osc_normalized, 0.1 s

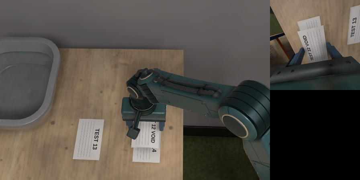R 458 40 50, 0 0 -100, 71 71 0, 75. Camera 101 293 977, 43 -28 -86, -65 -75 -8

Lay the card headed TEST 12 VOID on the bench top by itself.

[0.000, 0.000, 0.000, 0.000, 0.000, 0.000, -0.33]
